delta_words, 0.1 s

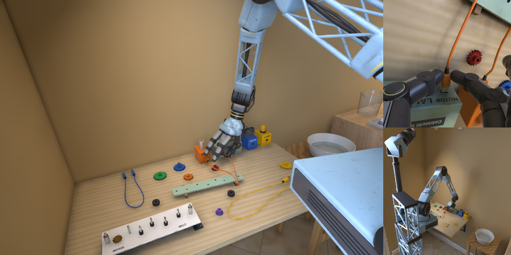R 120 562 867, -28 95 -15, -80 -32 -50, 9, tips 0 -17 175, 30 94 177, 0 15 177, -30 94 177. Camera 610, -3 43 90, 100 7 0

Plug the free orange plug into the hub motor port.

R left 1 away 3 tipaway 0 close 9t500524489i500500500m500466481r500500500
